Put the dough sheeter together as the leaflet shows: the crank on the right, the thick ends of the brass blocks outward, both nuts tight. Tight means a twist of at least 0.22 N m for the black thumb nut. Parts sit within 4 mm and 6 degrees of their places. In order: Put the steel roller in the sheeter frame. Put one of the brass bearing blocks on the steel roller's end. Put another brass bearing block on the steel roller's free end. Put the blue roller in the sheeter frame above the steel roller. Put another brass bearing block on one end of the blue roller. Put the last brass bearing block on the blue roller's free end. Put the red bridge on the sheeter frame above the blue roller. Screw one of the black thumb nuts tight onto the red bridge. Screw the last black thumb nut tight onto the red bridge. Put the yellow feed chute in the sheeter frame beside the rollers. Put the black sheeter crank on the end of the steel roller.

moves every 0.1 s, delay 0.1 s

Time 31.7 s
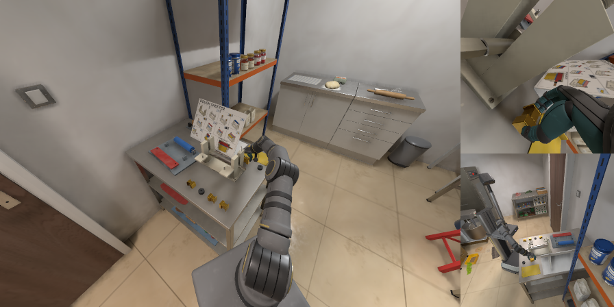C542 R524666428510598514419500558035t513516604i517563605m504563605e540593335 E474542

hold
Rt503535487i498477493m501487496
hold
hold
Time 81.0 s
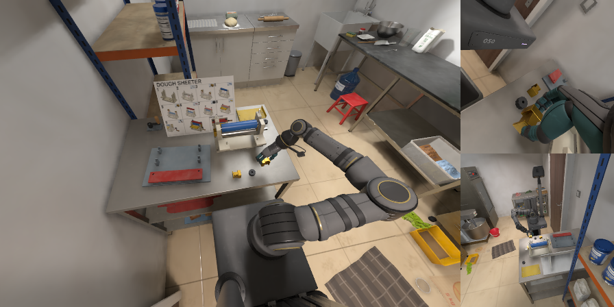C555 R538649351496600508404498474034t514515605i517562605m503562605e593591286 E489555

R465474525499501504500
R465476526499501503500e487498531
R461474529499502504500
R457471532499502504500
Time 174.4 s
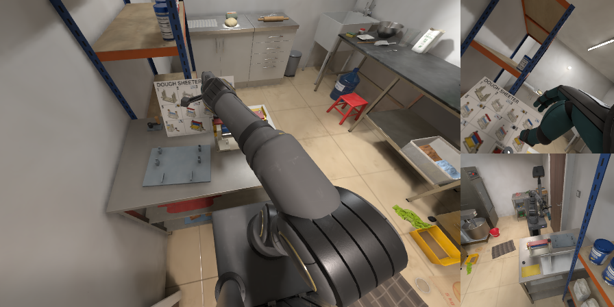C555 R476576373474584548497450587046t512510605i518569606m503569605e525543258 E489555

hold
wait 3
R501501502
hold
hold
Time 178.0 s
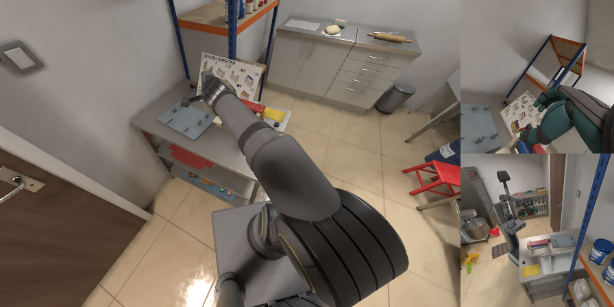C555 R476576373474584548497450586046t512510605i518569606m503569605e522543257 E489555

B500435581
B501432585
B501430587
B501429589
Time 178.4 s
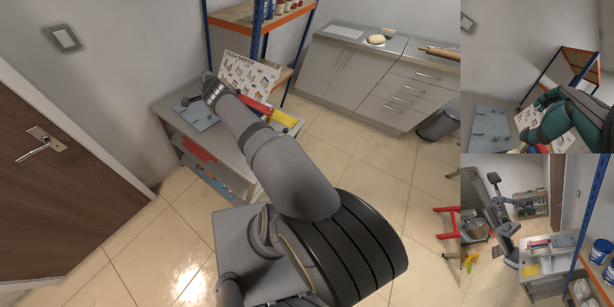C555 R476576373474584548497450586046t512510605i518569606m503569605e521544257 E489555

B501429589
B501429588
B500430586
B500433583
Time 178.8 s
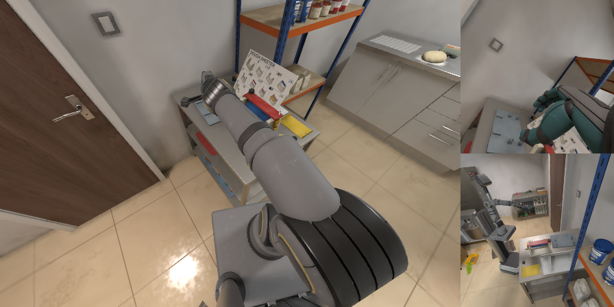C555 R476576373474584548497450586046t512510605i518569606m503569605e521544257 E489555

B500437579
B501441574
B500446568
B500451561
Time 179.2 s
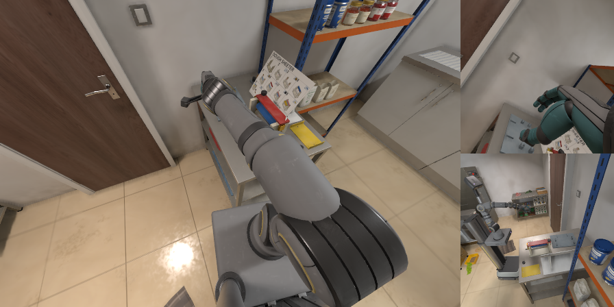C555 R476576373474584548497450586046t512510605i518569606m503569605e522544257 E489555

B499458553
B499465544
B499472535
B499479525
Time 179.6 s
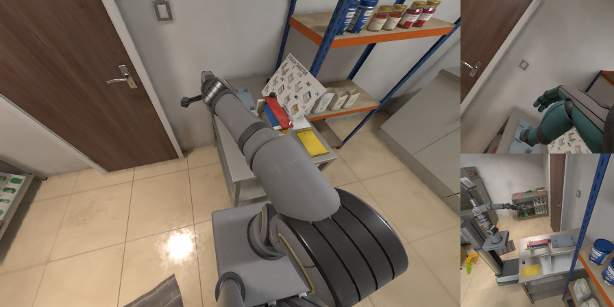C555 R476576373474584548497450586046t512510605i518569606m503569605e523544257 E489555

B499487516
hold
hold
hold
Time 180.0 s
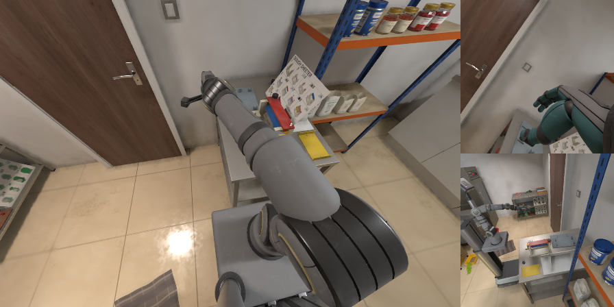C555 R476576373474584548497450586046t512510605i518569606m503569605e524544257 E489555

hold
hold
E496499
E476494
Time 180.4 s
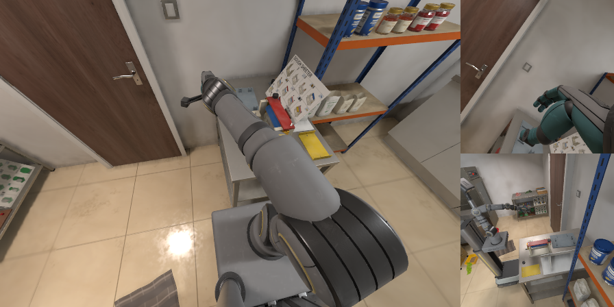C555 R476576373474584548497450586046t512510605i518569606m503569605e525544257 E489555

E445486
E413477
E394472
E395472
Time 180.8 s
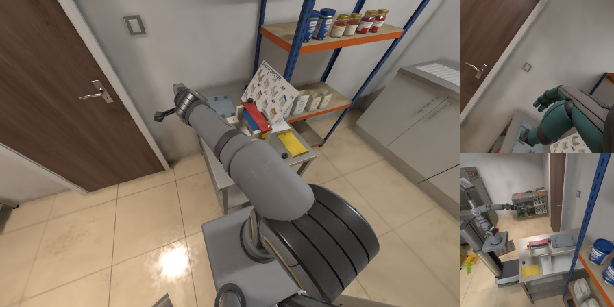C551 R447577364464584541479450584046t512510605i518569606m503569605e519544261 E477552

E417478
hold
hold
hold
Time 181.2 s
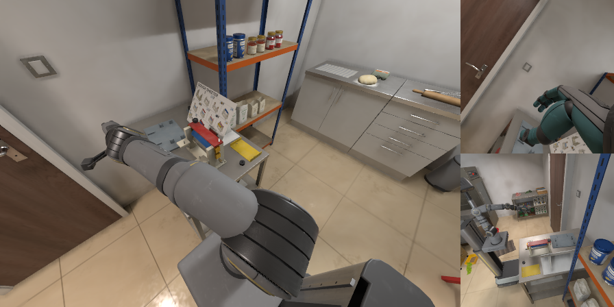C546 R407578338453584527452450572046t512510605i518569606m503569605e509546265 E458547

hold
hold
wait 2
R506498515499502500500t500497500i500503500m500503500
R513496529498504501500
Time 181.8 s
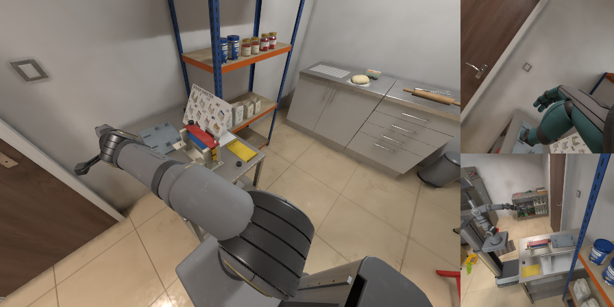C546 R405578337452584526451450571046t512510605i518569606m503569605e508546265 E457547

R520495546497506501500
R525494555497507502500
R528495560497508501500
R530497561497509500500
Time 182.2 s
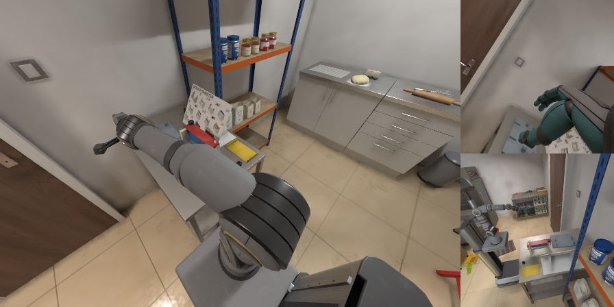C546 R412576352453584527457452576051t512508605i518572606m503571605e508545271 E457547

R532499559496509499500
R534502558497509499500
R537506556497509498500
R539510554497509497500
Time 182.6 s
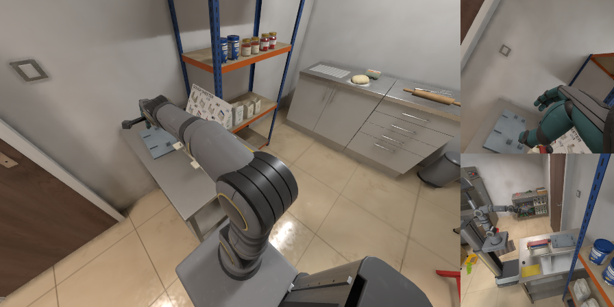C546 R423576372457586528465455582051t512508605i518572606m503571605e507544279 E457547

R541515550496509495500
R543520547496508494500
R545525543496508493500
R546527540496507492500
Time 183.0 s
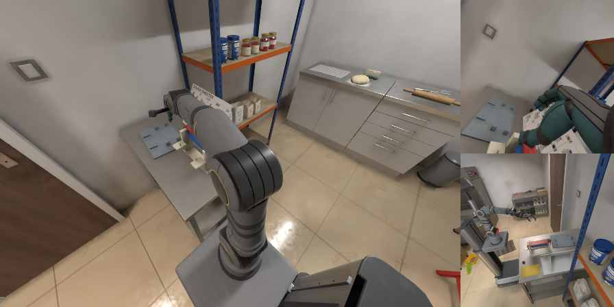C546 R438582390465589528471461588051t512508605i518572606m503571605e504544286 E457547

R547530535495507491500
R548532531494506490500
R549536526493505490500
R549537522493504490500
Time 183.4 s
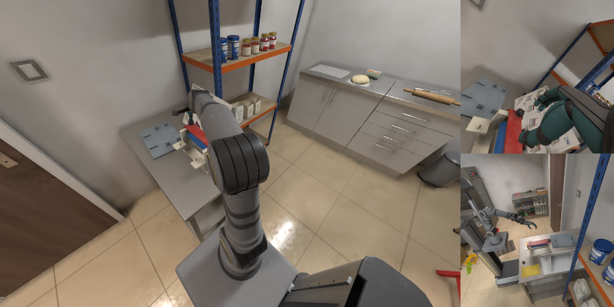C546 R455593401477594524475470592051t512508605i518572606m503571605e501545293 E457547

R549540518492503490500
R549541514492501489500
R549543510491500489500
R548544506491498490500
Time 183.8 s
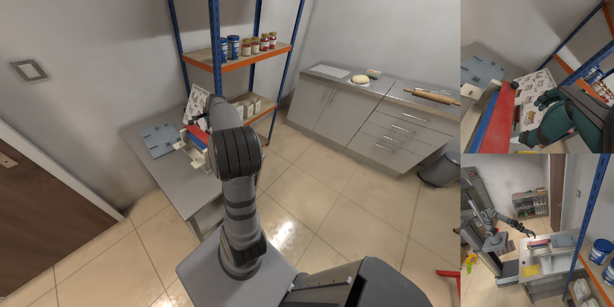C546 R472607407490598516474482595051t512508605i518572606m503571605e500547300 E457547

R547546501490496491500
R546547498490494492500
R544548494491492493500
R542549490491490494500
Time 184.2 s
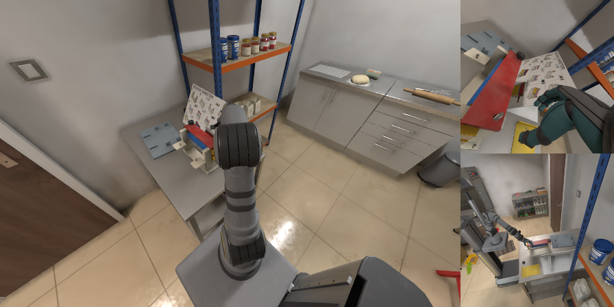C546 R489623407500600504468496595051t512508605i518572606m503571605e501550307 E457547

R539551487493486496500
R536552484495483498500
R532552483498480501500
R528549483501479503500
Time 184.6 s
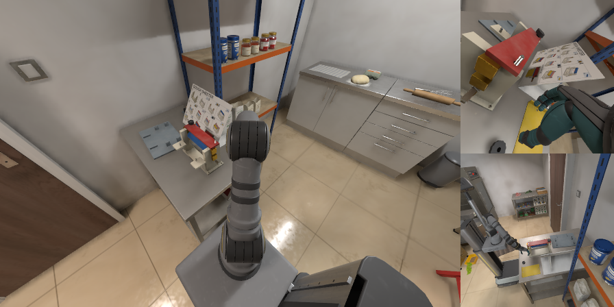C546 R503641402504600496453505588051t512508605i518572606m503571605e507553314 E457547

R522543485503480504500
R517534488503483504500
R510521493503489502500
R505510497501494501500
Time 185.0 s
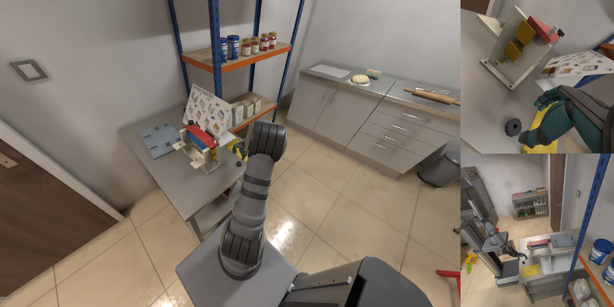C546 R510656397500600499434501575051t512508605i518572606m503571605e518559320 E457547

hold
R499500500
hold
hold
hold
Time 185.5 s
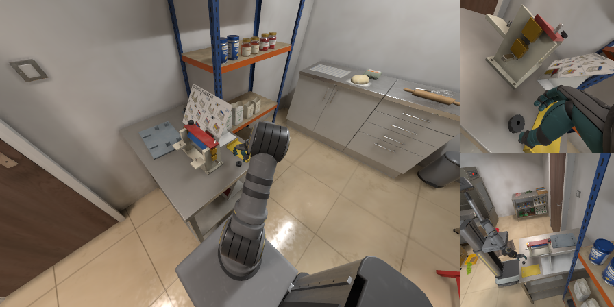C546 R511657397500600500431500573051t512508605i518572606m503571605e521560321 E457547

hold
R499499500
hold
hold
R500500500
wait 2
R499509500
R498518500
R498527500
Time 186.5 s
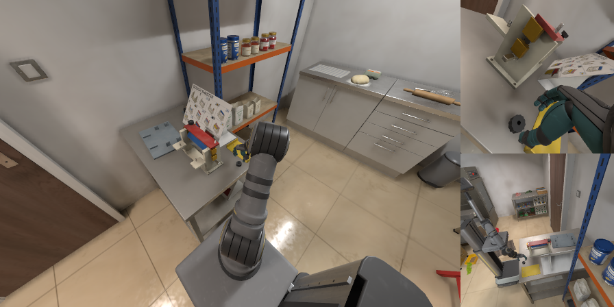C546 R511659397500600500431500573051t512508605i518572606m503571605e521560321 E457547

R499529500
R499527500
R500522500
R499513500
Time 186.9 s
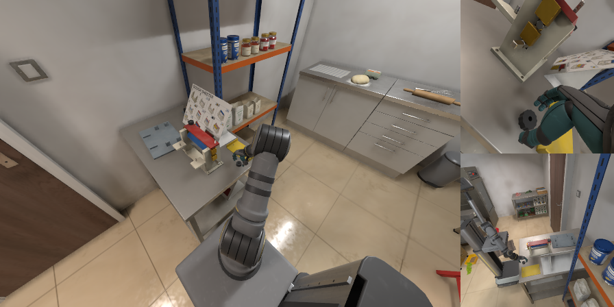C546 R511668397500600500431500573051t512508605i518572606m503571605e524565325 E457547

R500506500
hold
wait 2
Rt500503500i500498500m500497500
Rt500505500i500496500m500495500
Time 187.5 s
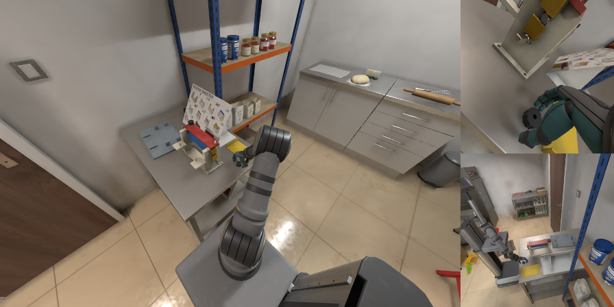C546 R511671397500600500431500573051t512508605i518572606m503571605e525567327 E457547

Ri500496500m500495500
Rt500505500i500495500m500495500
Rt500504500i500495500m500495500
Rt500504500i500495500m500495500
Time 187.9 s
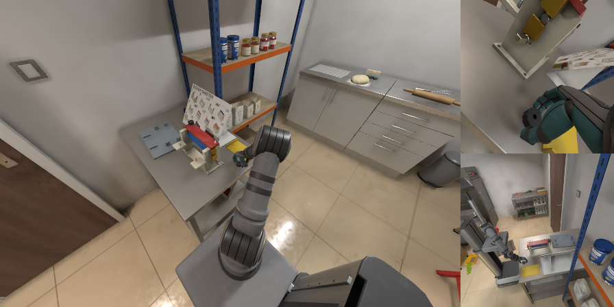C546 R511671397500600500431500573040t512513605i518566606m503565605e525567327 E457547

Rt500504500i500494500m500495500
Rt500504500i500494500m500495500
Rt500504500i500494500m500495500
Rt500500499i500499500m500495500
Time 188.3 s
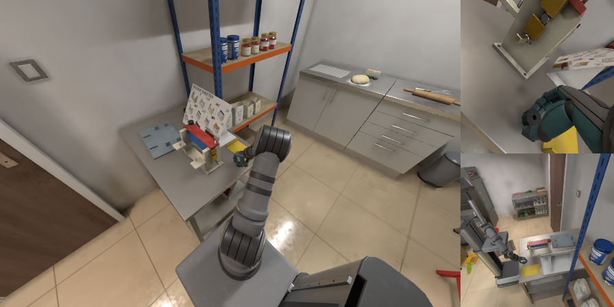C546 R511671397500600500431500573030t512517605i518560606m503559606e525567327 E457547

Rt501507499i500495499m500498499
Rt502521494i499487496m500495497
Rt503533489i499480493m501491496
Rt503534487i499478492m501489496
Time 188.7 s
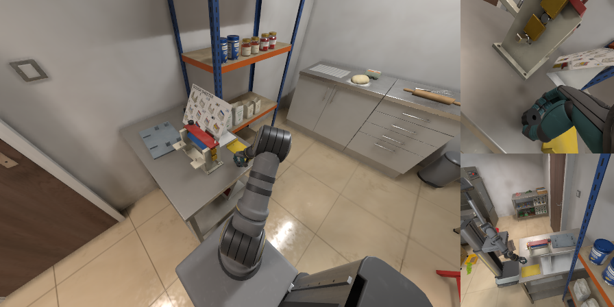C546 R511671397500600500431500573027t513519604i518558605m503558605e525567327 E457547

R499499500t503534486i499477491m501488496
R499495500
R499490500t504533486
R500486500
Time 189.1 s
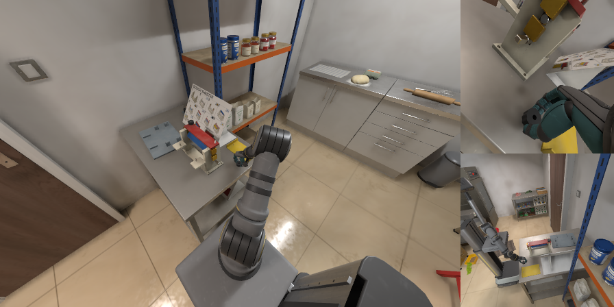C546 R511670397500600500431500573026t512520604i516558605m504557605e525567327 E457547

R500486500
hold
R499495501
hold
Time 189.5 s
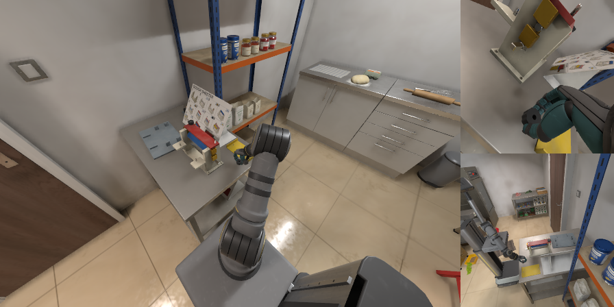C546 R511666397500600500431500573026t513520604i515558605m504557605e523564325 E457547

hold
hold
R499486500
R498471500500499500500t502533486i501476491m500489496
R494453501
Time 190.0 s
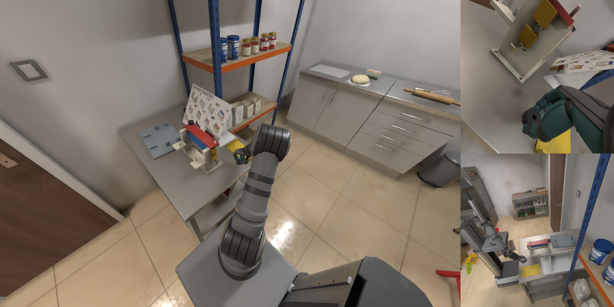C546 R511665397500600500431500573026t513520604i515558605m504557605e523564324 E457547

R490445501500498500500
R483444502500496500500
R480448502500495500500
R478458502499495501500t501533486
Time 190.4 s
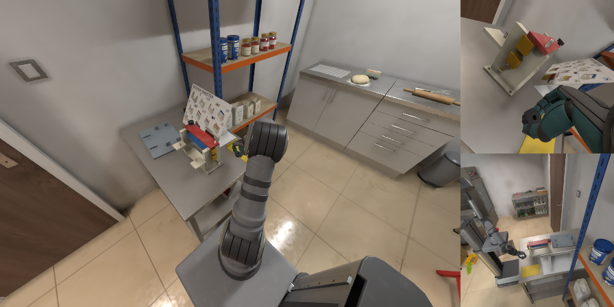C546 R508648397500600500430500571025t513519604i514558605m502557605e517556317 E457547

R478464502499495501500
R474463502499494501500
R469457502499493500500
R466453502499492500500t500533486
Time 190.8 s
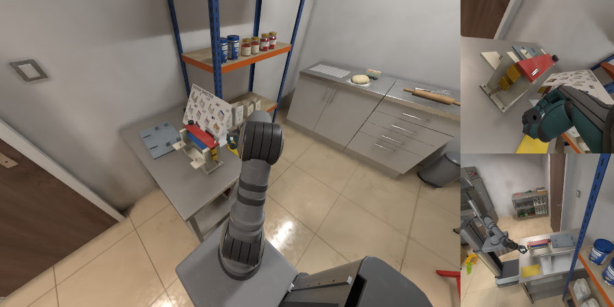C546 R500634398499600499425500566025t513519604i514558605m502557605e513553313 E457547

R467454503499493500500
R471461503500494501500
R475469502500494501500
R474484502500494501500
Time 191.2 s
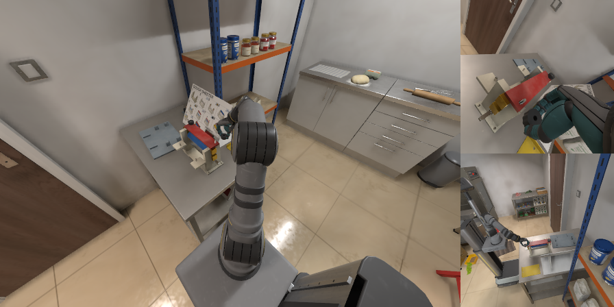C546 R489618398500600499420501560026t510519604i514558605m502557605e510551310 E457547

R473498502499493500500
R478514502
R487522502
R496519501
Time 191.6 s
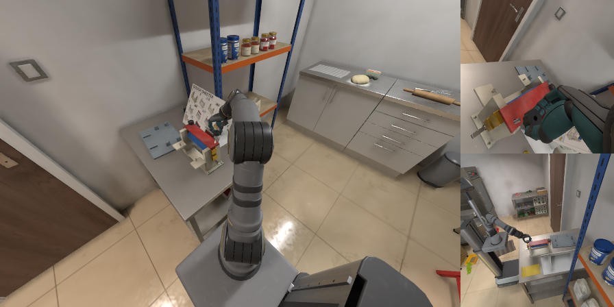C546 R480615399499600498415501553026t509520604i514558605m502558605e508552312 E457547

R499510500
hold
R500500500t505533487i503476491
hold
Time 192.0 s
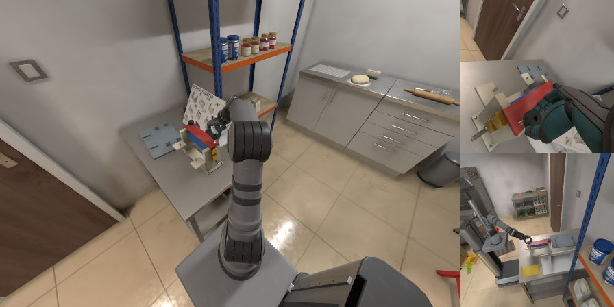C546 R479620399499600498415500553026t509520604i514558605m502558605e508553313 E457547

hold
Rt507533487i499479492
R500501500501500501500
R499502499
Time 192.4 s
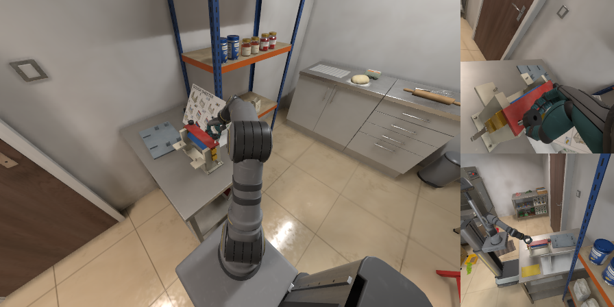C546 R479620399499600498415500553025t507520604i519557605m503558605e508553313 E457547

R498504498501500501500
R498505498t508533487m500487495
R499506499
R500506500
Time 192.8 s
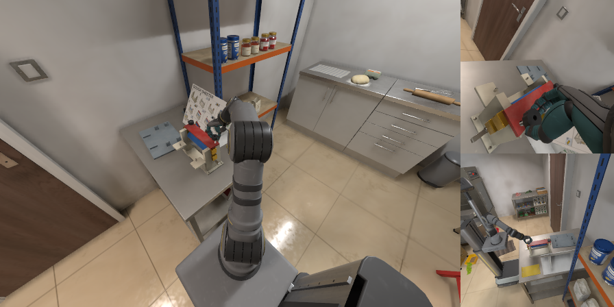C546 R478621398498600499415499553025t509520604i519557605m503558605e508552313 E457547

R500506501t508534486m501488495
hold
hold
hold
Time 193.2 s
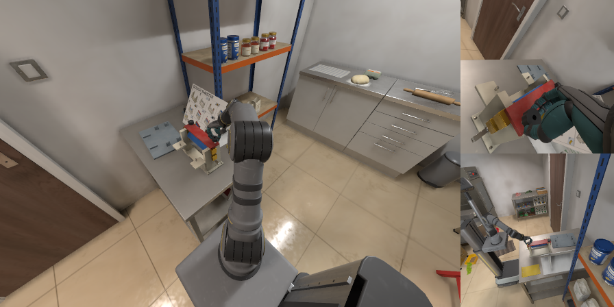C546 R478623398498600499415499553025t511519604i519557605m503557605e508553313 E457547

R499503500
R499507500
R499509500
R499508500
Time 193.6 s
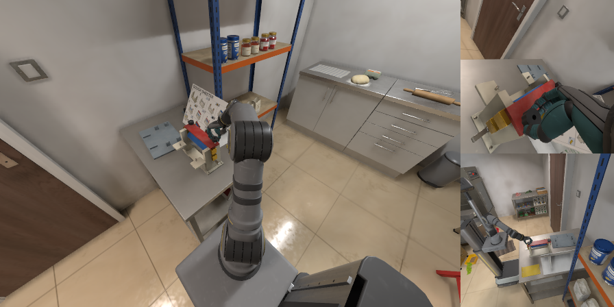C546 R478624399498600499415499553025t512519604i519557605m503557605e508553314 E457547

R499505500
R499504499
hold
hold
R496502499501500502500t505526491i499483494m500492497
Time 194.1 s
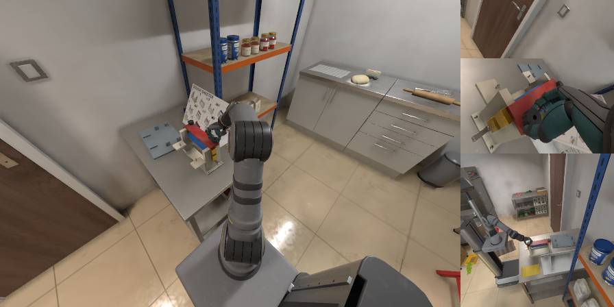C546 R478626399498600499415499553025t511519604i519557605m503557605e508553314 E457547

R493501499503500504500t502509498i499494498m500497499
R487498499506500509500t500499500i500501500m500501500
R481494499509500513500i500502500m500502500
R476491500511500516500t502502500i500504501m500503501
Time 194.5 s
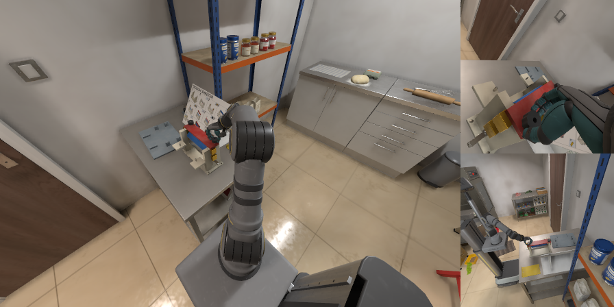C546 R476625398492600504416491553032t509512604i518556605m503557605e508553313 E457547

R475490503511500516500t502506499i500504500m500503500
R474493509508500511500t500506499i500506500m500506500
R476496517505500506500t498502499i500510500m500511500
R484499524t498493500i500514500m500515500
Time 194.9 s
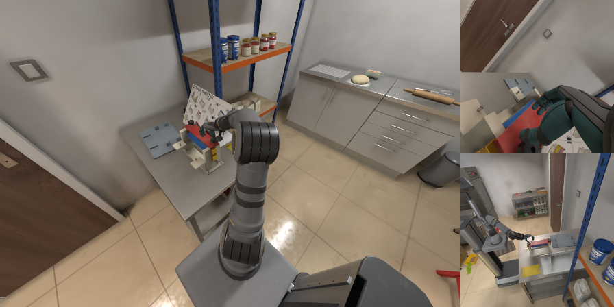C546 R467622400476596515419472551038t513512604i519563605m503562605e511552311 E457547

R493500526t500486500i499517500m500517500
R508500524t501484500i499518499m501518500
R518500517t501485499m501515500
R524500506i500507499
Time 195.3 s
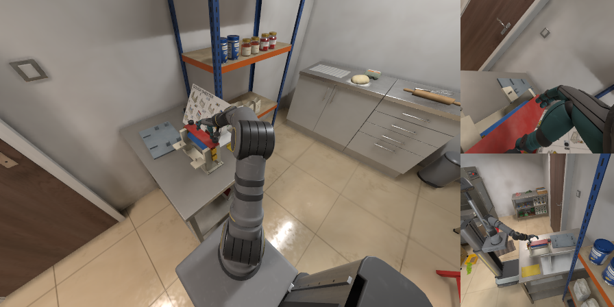C546 R466622408475596515419471551074t513497604i518584605m503584605e510556318 E457547

R525500494t500491498i500504499
R519500481t500490497
R508500473t503489497i500501500
R493500474t504491497
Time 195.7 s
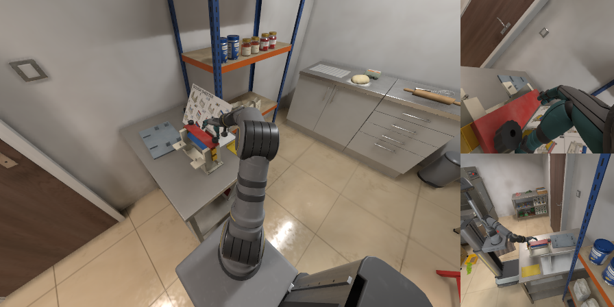C546 R473622406475596516419470551081t509491603i518589604m504590605e513555317 E457547

R481500481t505495498
R475500495t503500500
R475500507t500504502
R483500518t499505502
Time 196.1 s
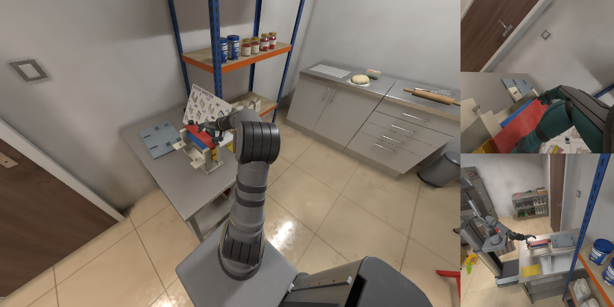C546 R467622401475596516419471551081t514484601i518589604m504590605e511552312 E457547

R493500525t497507503
R508500525t495506502
R520501521t491505501
R528501508t489501500
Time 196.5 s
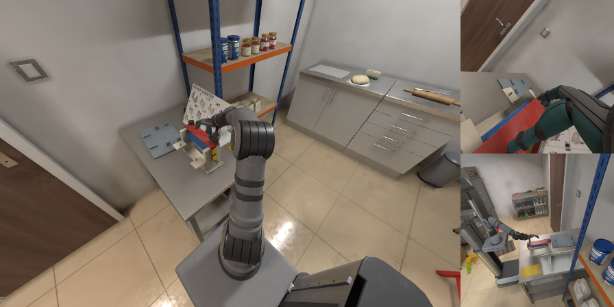C546 R465622408475596515419471551081t519494605i518589604m504590605e511555317 E457547

R528501495t490496498
R520500482t494491497
R508500475t499489497
R493500475t503492498
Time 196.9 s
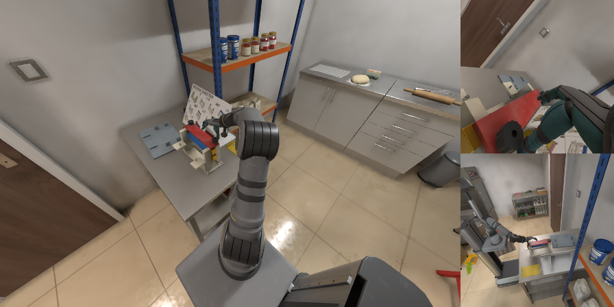C546 R473622406475596516419470551081t506493603i518589604m504590605e513555317 E457547

R481500482t505494499
R475500495t506498500
R474500507t506501501
R482500519t505505502
